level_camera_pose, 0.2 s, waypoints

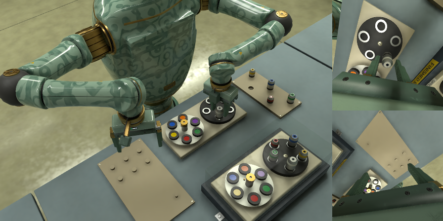R -138 722 524, 0 100 0, -99 0 -11, 108. L 124 838 745, 2 100 0, 75 -2 -66, 42. Camera 1764, -6 74 67, 100 8 0
R466680381500600500401500489108 L531709436502600500575498434042

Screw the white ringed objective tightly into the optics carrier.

L531709436502600500590499457042
